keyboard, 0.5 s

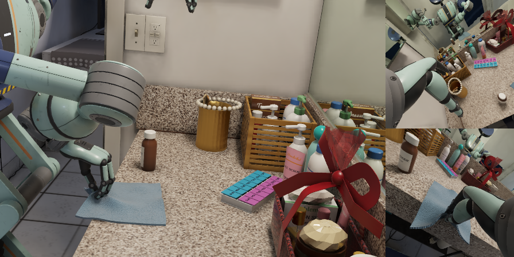R -177 489 943, 18 98 -1, 98 -18 -5, 0, tips 14 38 125, 21 51 126, 4 52 126, -13 47 122. L -55 86 1269, 0 100 0, -100 0 6, 96, tips 15 12 123, 21 -106 124, 4 -106 125, -13 -107 122. Camera 514, 3 32 95, 100 -8 0

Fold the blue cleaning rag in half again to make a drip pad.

R> d1 r21 s7 q3 j2
